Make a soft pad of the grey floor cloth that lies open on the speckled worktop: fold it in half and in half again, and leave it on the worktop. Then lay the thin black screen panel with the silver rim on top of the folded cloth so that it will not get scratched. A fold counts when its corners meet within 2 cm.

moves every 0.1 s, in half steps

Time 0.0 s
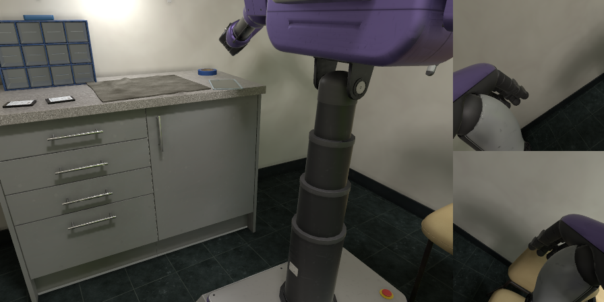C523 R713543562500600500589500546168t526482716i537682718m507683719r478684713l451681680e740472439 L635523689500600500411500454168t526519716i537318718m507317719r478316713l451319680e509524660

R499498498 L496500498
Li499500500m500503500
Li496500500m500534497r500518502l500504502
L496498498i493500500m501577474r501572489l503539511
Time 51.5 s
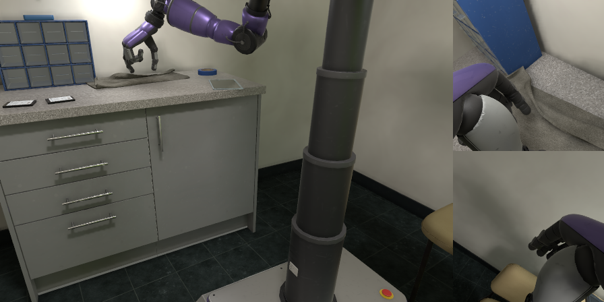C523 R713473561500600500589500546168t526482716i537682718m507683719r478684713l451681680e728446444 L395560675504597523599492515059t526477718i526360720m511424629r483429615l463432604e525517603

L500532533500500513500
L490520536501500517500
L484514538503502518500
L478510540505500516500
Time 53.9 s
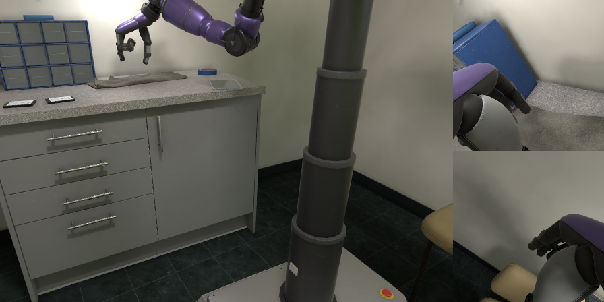C523 R713473561500600500589500546168t526482716i537682718m507683719r478684713l451681680e728446444 L384548674491599513599511487062t527479718i526358720m511424630r483429615l463431604e515520593

L503502458495510496500
L500502480496504495500
hold
hold
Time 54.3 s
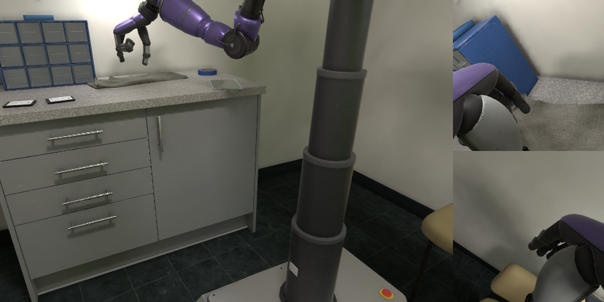C523 R713473561500600500589500546168t526482716i537682718m507683719r478684713l451681680e728446444 L385548669493599512598509482062t527479718i526358720m511424630r483429615l463431604e514521589

hold
L489500483497508500500t499491500i500508500
L480502468496516501500t499488500i500512500
L470506452497524500500t499488500i500512500
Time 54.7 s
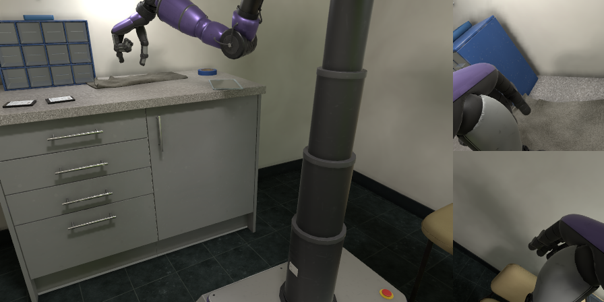C523 R713473562500600500589500546168t526482716i537682718m507683719r478684713l451681680e728446444 L383548666493599509597509476051t526472718i526365720m511424630r483429615l463431604e511522585

L463506443497528500500t500490500i500513500
L459506438497532500500t500491500i500507500
L458506436496532501500t500492500i500507499
L457510437498532501500t501494499i501511498m500500499r500500499l501500498
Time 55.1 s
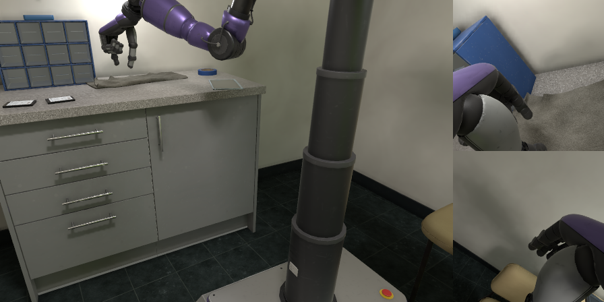C523 R713473561500600500589500546168t526482716i537682718m507683719r478684713l451681680e728446444 L375549653494600506588508453034t526460718i526376720m511424630r483429615l463431604e498522569

L455512439498532501500t500498500i500502500m500500501r500500501l501500500
L452514441500532500500r500500501
L453514446500532500500l500500501
L454514447501530502500
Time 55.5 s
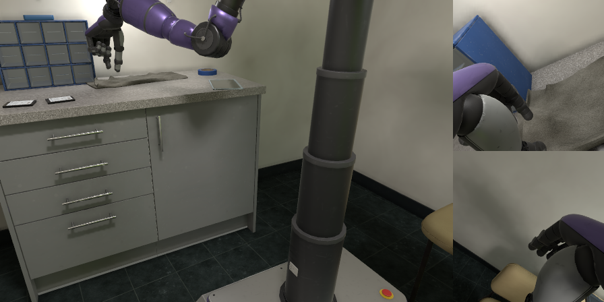C523 R713473561500600500589500546168t526482716i537682718m507683719r478684713l451681680e728446444 L366552641496600504572506431031t526458718i527378720m511424630r483429616l463431604e484518553

L458514452503526500500
L465512461503522500500
L474508470501514502500
L485506484501506502500
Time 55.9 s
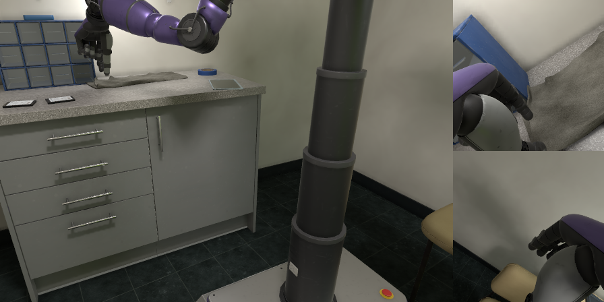C523 R713473561500600500589500546168t526482716i537682718m507683719r478684713l451681680e728446444 L359554633496600505558506419031t526458718i527378720m511424630r483429616l463432605e475512543

hold
hold
hold
L498522497t500499500i499501500
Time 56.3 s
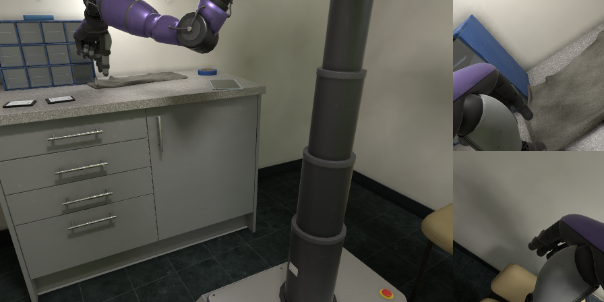C523 R713473561500600500589500546168t526482716i537682718m507683719r478684713l451681680e728446444 L359555632496600505558507419031t526458718i527378720m511424630r483429616l463432605e475512543

L496542495501500502500
L498558497e538522506
L496560498
L499550498
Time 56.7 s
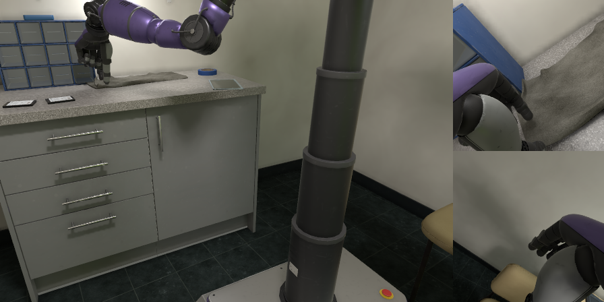C523 R713473561500600500589500546168t526482716i537682718m507683719r478684713l451681680e728446444 L358565632496600506558507419030t526457718i526378720m511424630r483429616l463432605e478514543

L498536497t500496500i500506500
L499518496t500495500i500507500
L501506494t500495500i500507499
L502502493t500495500i500508499
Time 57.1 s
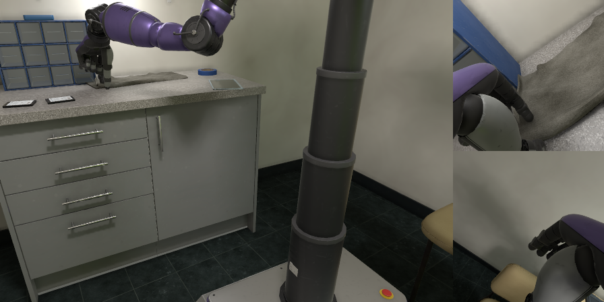C523 R713473561500600500589500546168t526482716i537682718m507683719r478684713l451681680e728446444 L359570632495600506558508419024t526454718i526383720m511424630r483429616l463432605e479515543

L501504492t500496500i500507500
L501502492t500496500
L501500492t500496500i501507500
L502500493t500495500i501509499
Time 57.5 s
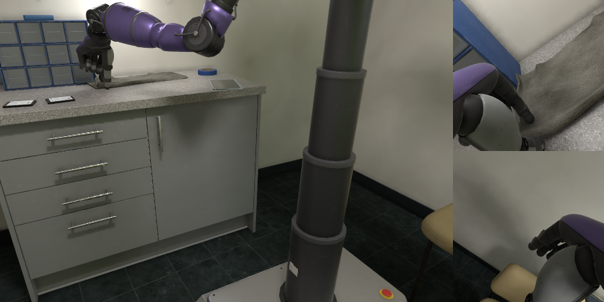C523 R713473561500600500589500546168t526482716i537682718m507683719r478684713l451681680e728446444 L359570631495600506558508419017t526449718i526388720m511424630r483429616l463432605e480515542

L501500494t500495500i501509499
L501502494t500495500i501507500
L501502494t500495500i501506500
L501500494t500495500i501506500
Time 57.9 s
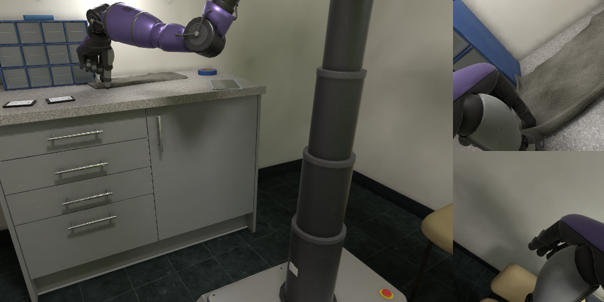C523 R713473561500600500589500546168t526482716i537682718m507683719r478684713l451681680e728446444 L360570629495600506558508419006t527442718i528397721m511424630r483429616l463432605e481516541

L501500494t500495500i501508499
L501500494t499495500i500508500
L501500494t499494500i500507500
L502500493t500494500i501508499
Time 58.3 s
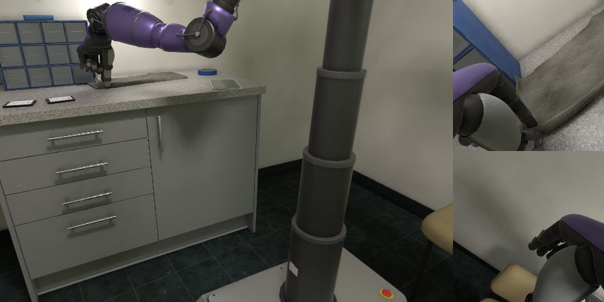C523 R713473561500600500589500546168t526482716i537682718m507683719r478684713l451681680e728446444 L361569628495600506558508419000t526437718i528404721m511424630r483429616l463432605e482516540

L502502493t500493499i501509498
L499502496t500492499i501506499
Lt500490497i502511497m500500499r500500499l501500499
Lt502477492i504523492m500500495r500500495l501499496
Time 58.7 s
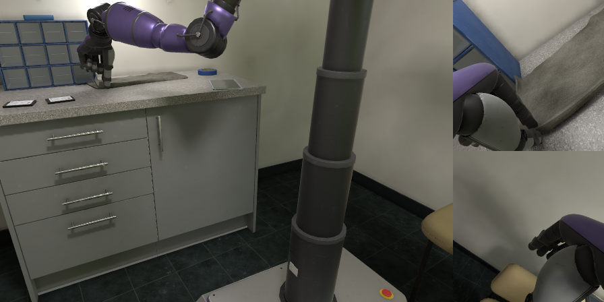C523 R713473561500600500589500546168t526482716i537682718m507683719r478684713l451681680e728446444 L362569627495600506558508419000t527435719i528406721m511424630r483429616l463432604e482516539

Lt503466487i507537485m500501494l501499495
Lt503462485i507540483m500501494r500500495l501499496
Lm500500494r500500495l501499496
Lm500500494r500499495l501499496
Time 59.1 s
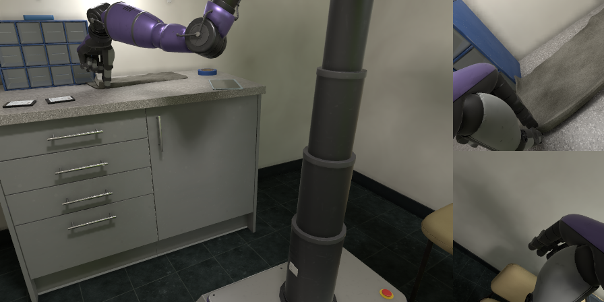C523 R713473561500600500589500546168t526482716i537682718m507683719r478684713l451681680e728446444 L362569628495600506558508419000t527434718i529408720m511425622r483429609l463430599e482516539

L501502494m500500495r499499495l501499496
L504502492m500500495r499499495l500499496e528514501
L505502491m500500495r499499495l500499496
L505502491m500500495r500499495l500499496
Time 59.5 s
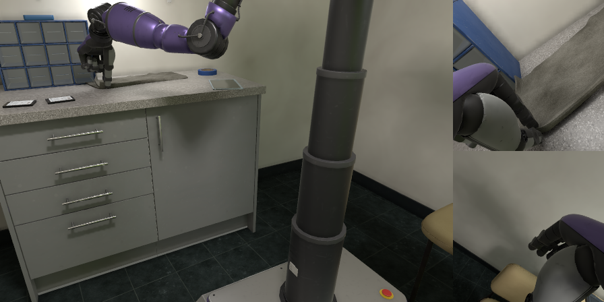C523 R713473561500600500589500546168t526482716i537682718m507683719r478684713l451681680e728446444 L363569626495600506558508419000t527434718i529408720m511424615r483429603l462428593e484517539

L505502491m500499496r500499496l500499496
L505502491m500498497r500498497l500499497
L505502491m500498498r499498498
L507502489m500498498r499497499
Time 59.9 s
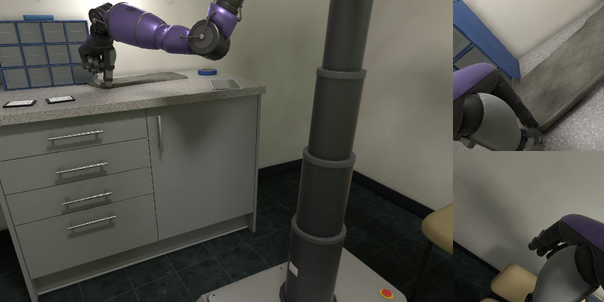C523 R713473561500600500589500546168t526482716i537682718m507683719r478684713l451681680e728446444 L364569625495600506558508419000t527434718i529408720m511423611r483427599l462427589e485518537

L506504488r499497499
L506504488
L507502487
R499498496 L499500498500500500500
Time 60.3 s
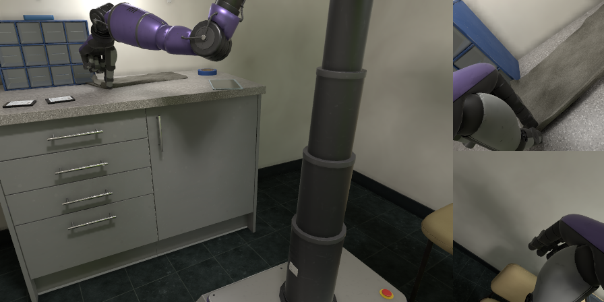C523 R713473562500600500589500546168t526482716i537682718m507683719r478684713l451681680e728446444 L366569623494600507558509419000t527434718i529408721m511421610r482425598l461427589e487518536

L494502502
hold
hold
hold
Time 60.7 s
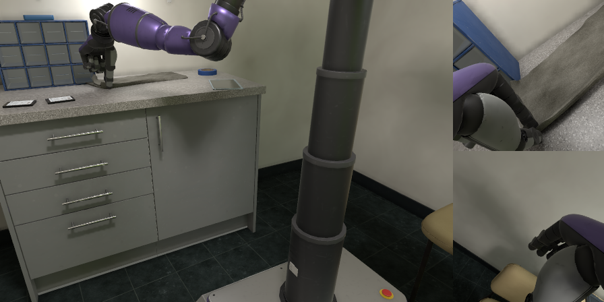C523 R713473561500600500589500546168t526482716i537682718m507683719r478684713l451681680e728446444 L365569624494600507558509419000t527434718i529408720m511421610r482425598l461427589e486518536

L499502496499500498500
R497498500
L501502494
L501502492
L503502490
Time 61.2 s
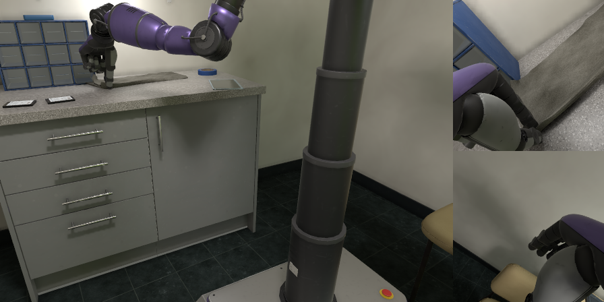C523 R713473561500600500589500546168t526482716i537682718m507683719r478684713l451681680e728446444 L365569624494600507558509419000t527434718i529408720m511421610r482425598l461427589e487518536

L505502491
L505502491
L504504489
L506504488
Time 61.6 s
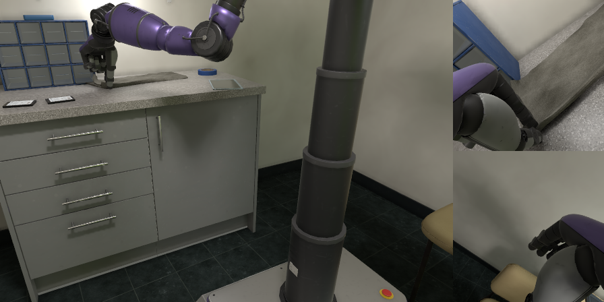C523 R713473561500600500589500546168t526482716i537682718m507683719r478684713l451681680e728446444 L366569623494600507558510419000t527434718i529408721m511421610r482425598l461427589e488519535

L507504487
R499498496 L496502498499500498500
hold
L498502497
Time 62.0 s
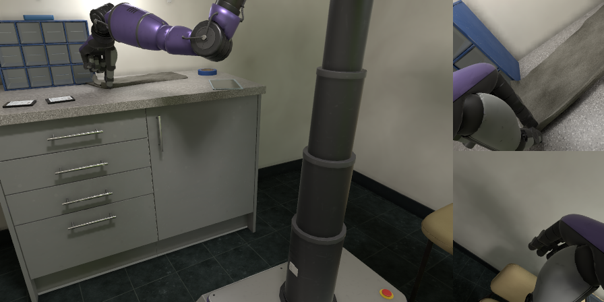C523 R714473561500600500589500546168t526482716i537682718m507683719r478684713l451681680e728446443 L366569623494600508558510419000t527434718i529408721m511421610r482424598l461427589e487518535

hold
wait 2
L501504494498498497500
L501506492
L503504490
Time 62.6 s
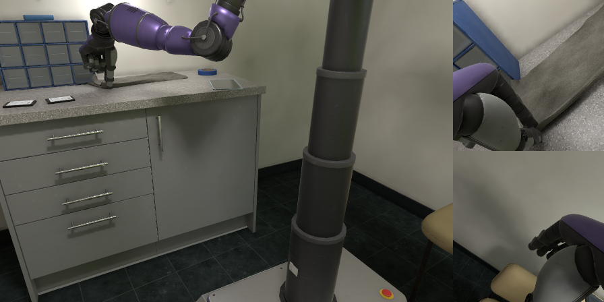C523 R713473561500600500589500546168t526482716i537682718m507683719r478684713l451681680e728446444 L366569623495600507559509419000t527434718i529408721m511421610r482424598l461427589e487518535

L504502489
L506502488
L507504487
L507504487
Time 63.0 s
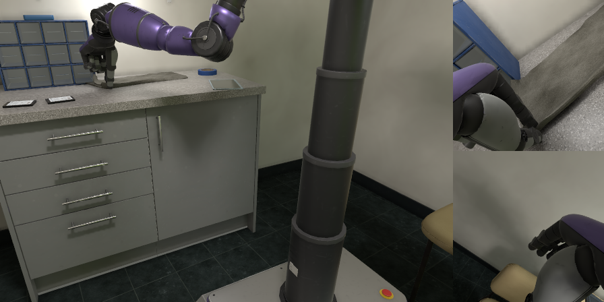C523 R713473561500600500589500546168t526482716i537682718m507683719r478684713l451681680e728446444 L367569623494600507559510419000t527433718i529407721m511421610r482424598l461427589e488519534

L507504487
L509504485
L509504485
L508506484
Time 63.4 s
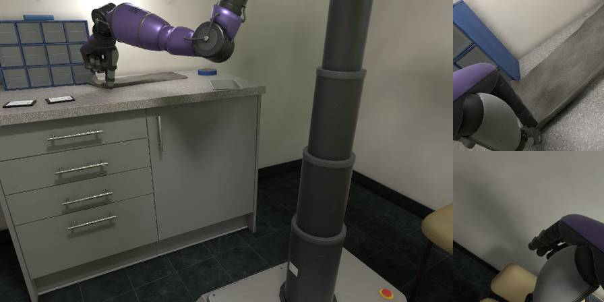C523 R713473561500600500589500546168t526482716i537682718m507683719r478684713l451681680e728446444 L367568622494599508559510420000t527433718i529407721m511421610r482424598l461427589e489519533

L509506483
L509506483
R499498496 L498498497500500500500
hold
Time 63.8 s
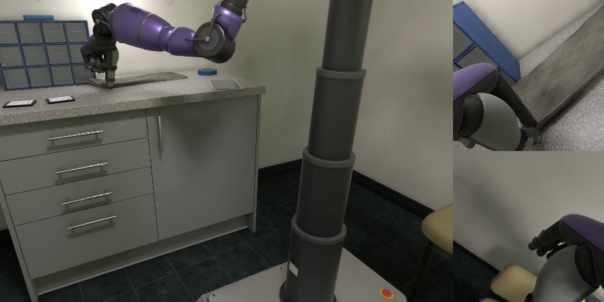C523 R713473561500600500589500546168t526482716i537682718m507683719r478684713l451681680e728446444 L367568622492599509558512420000t527433718i529407721m511421610r482424598l461427589e490519533

hold
hold
L502504493
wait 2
L504502492
hold
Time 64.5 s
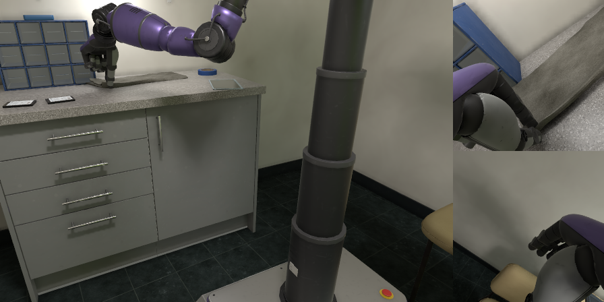C523 R714473561500600500589500546168t526482716i537682718m507683719r478684713l451681680e728446443 L367568622493599509558512420000t527433718i529407721m511421610r482424598l461427589e490519533

L505504491
hold
L504504489
L504504489
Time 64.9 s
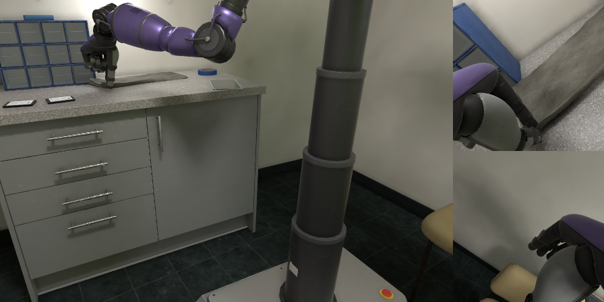C523 R714473561500600500589500546168t526482716i537682718m507683719r478684713l451681680e728446443 L367568622492599509558512420000t527433718i529407721m511421610r482424598l461427589e490519533

L504504489
L506504488
hold
L507504489
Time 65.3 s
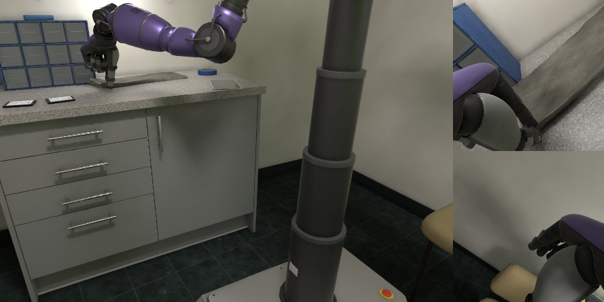C523 R713473561500600500589500546168t526482716i537682718m507683719r478684713l451681680e728446443 L368568622492599509558512420000t527433718i529406721m511421610r482424598l461427589e490520533

hold
L506504488
hold
L507504487
L507504487
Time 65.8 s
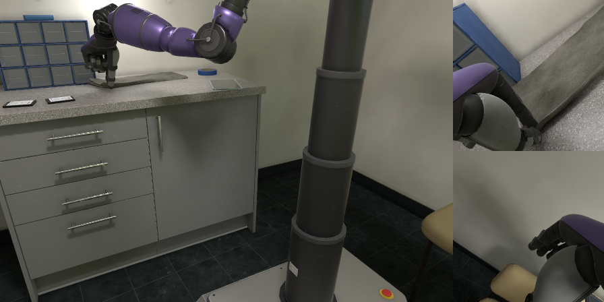C523 R713473561500600500589500546168t526482716i537682718m507683719r478684713l451681680e728446443 L368568622492599509558512420000t527433718i529406721m511421610r482424598l461427589e491520532

L507504487
hold
L506504485
L508504484
hold
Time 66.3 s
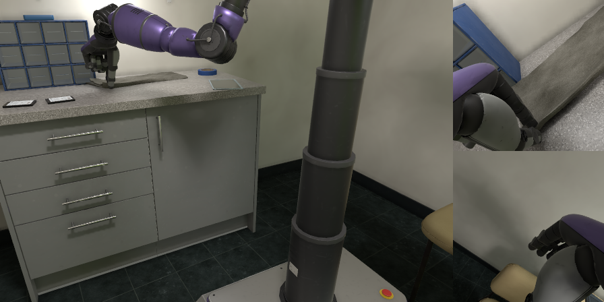C523 R713473561500600500589500546168t526482716i537682718m507683719r478684713l451681680e728446443 L368568622492599509558512420000t527433718i529406721m511421610r482424598l461427589e491520532

R499498496 L498498497500500500500
L496500498499500498500
hold
R498498497
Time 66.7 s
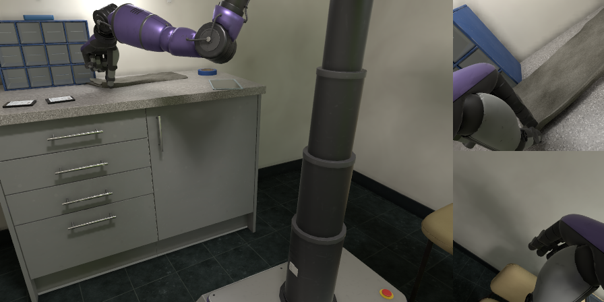C523 R714473561500600500589500546168t526482716i537682718m507683719r478684713l451681680e728446443 L367568622492599510558513420000t527433718i529407721m511421610r482424598l461427589e491520532

hold
hold
L503504490496500495500
hold
L503504488
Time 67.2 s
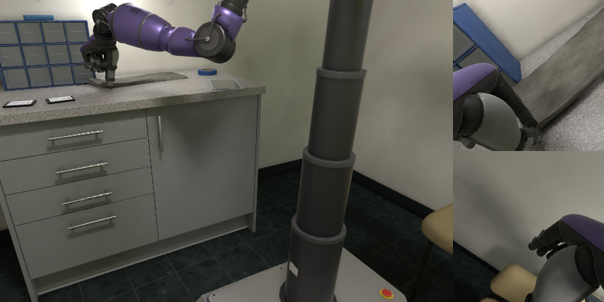C523 R714473561500600500589500546168t526482716i537682718m507683719r478684713l451681680e728446443 L367568622493599509559512420000t527433718i529406721m511421610r482424598l461427589e490519532

L506504488
L507504487
L509504485
L508506484
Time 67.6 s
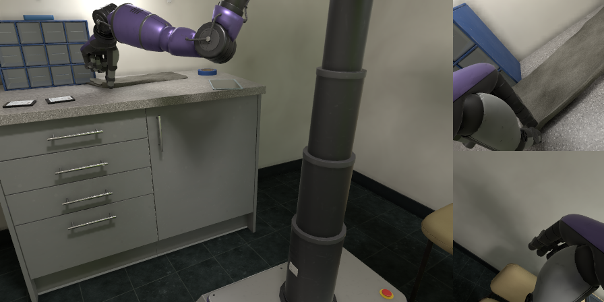C523 R714473561500600500589500546168t526482716i537682718m507683719r478684713l451681680e728446443 L368568622492599510559512420000t527433718i529406721m511421610r482424598l461427589e491520532

hold
L508506484
L509504483
L508504481
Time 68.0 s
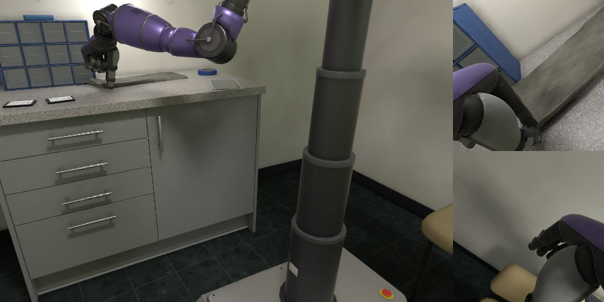C523 R714473561500600500589500546168t526482716i537682718m507683719r478684713l451681680e728446443 L368568621492599510558513420000t526433718i529406721m511421610r482424598l461427589e491520531

L510506480
L510506480
L510506480
L510506480
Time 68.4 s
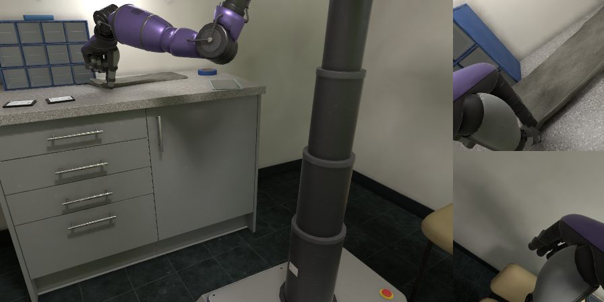C523 R714473561500600500589500546168t526482716i537682718m507683719r478684713l451681680e728446443 L369568621492599510558513420000t526432718i529405721m511421610r482424598l461427589e492520530

L510506480t504465486
L511506479
L511506479
L511508479
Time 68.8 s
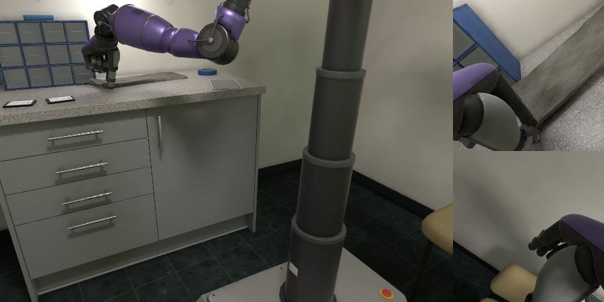C523 R714473561500600500589500546168t526482716i537682718m507683719r478684713l451681680e728446443 L369569620492599510558513420000t525430717i529402722m511421610r482424598l461427589e493520530

L510508477
L510506477
L511506479
L513508477
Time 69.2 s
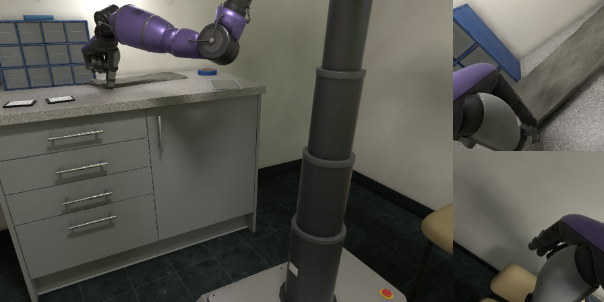C523 R713473561500600500589500546168t526482716i537682718m507683719r478684713l451681680e728446443 L370569619492599511558514420000t525428717i529400722m511421610r482424598l461427589e494520529

L513508477e523510507
L512508476e527512515
Le522510508
L513508477
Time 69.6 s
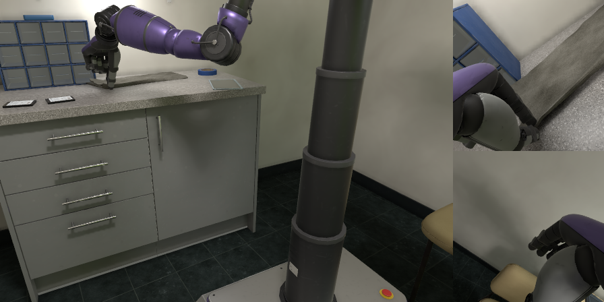C523 R714473561500600500589500546168t526482716i537682718m507683719r478684713l451681680e728446443 L370569618491599511558514420000t525427716i528398723m511421610r482424598l461427589e495521531

hold
L513508475
L513508475i508550480
L513508475
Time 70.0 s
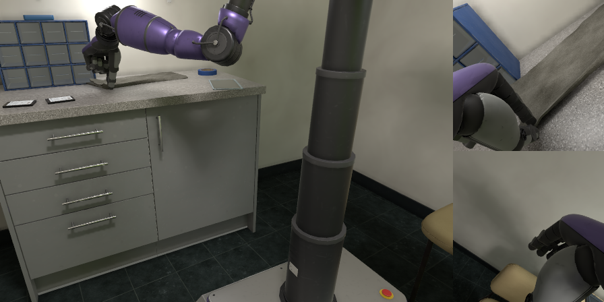C523 R714473561500600500589500546168t526482716i537682718m507683719r478684713l451681680e728446443 L371569618491599511558514420000t525424716i528395723m511421610r482424598l461427589e496522531

Le522508506
L512508476e524510514
L512508476e523510507
L512508476
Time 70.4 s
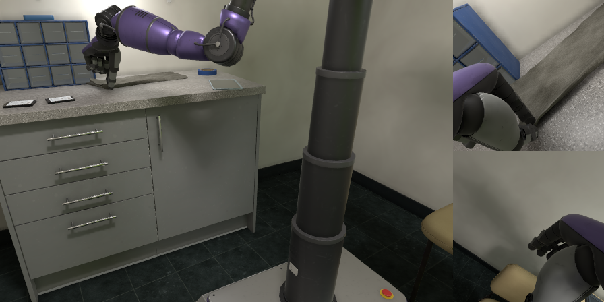C523 R713473561500600500589500546168t526482716i537682718m507683719r478684713l451681680e728446443 L371569617491599511558514420000t524422715i526393724m511421610r482424598l461427589e498522533

L512508476
hold
hold
L510508480
L506508485
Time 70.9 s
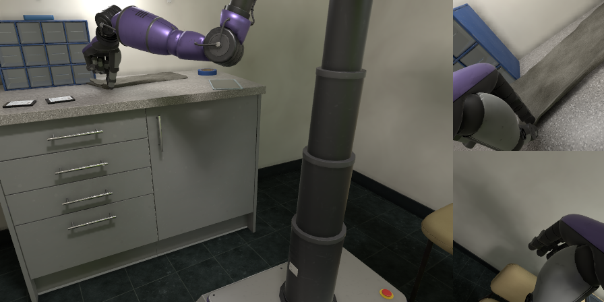C523 R714473561500600500589500546168t526482716i537682718m507683719r478684713l451681680e728446443 L372569617491599511558514420000t524421715i526391724m511421610r482424598l461427589e498523533

L503508490
L499508493
L498508497
L497506500
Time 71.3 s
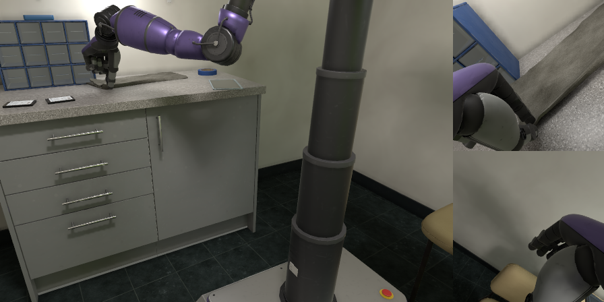C523 R714473561500600500589500546168t526482716i537682718m507683719r478684713l451681680e728446443 L370569618492599510558513420000t525421714i526393724m511421610r482424598l461427589e496522534

L496506501
L494506502
L494506502496500498500
L496506498
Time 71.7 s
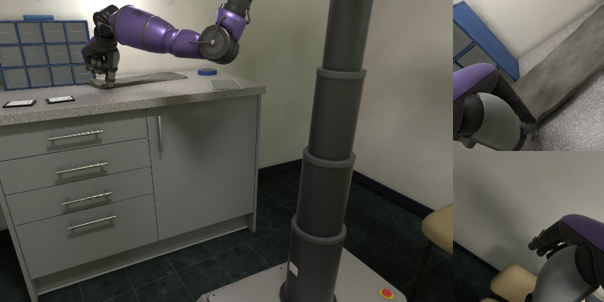C523 R714473561500600500589500546168t526482716i537682718m507683719r478684713l451681680e728446443 L369570620493599510558512420000t526421714i527395723m511421610r482424598l461427589e493521536

hold
hold
L499506496t504477490i508546483
Lt503488494i506535488m500501503r500501503l501501503
L498504497t501509500i502514494m500501507r500505507l501502505
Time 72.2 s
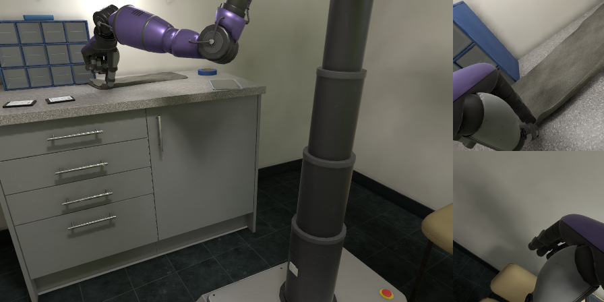C523 R714473561500600500589500546168t526482716i537682718m507683719r478684713l451681680e728446443 L369570621493599509558511420000t527422714i528396723m511422610r482425599l461427590e493521536

L498504497t499523503i499496496m500502516r500504513l502504512
Lt499524504i499491497m500501510r500502508l501502507
Lt500518502i499488498r500500504
Lt500506501i499491500m499500504r500500504l500500503
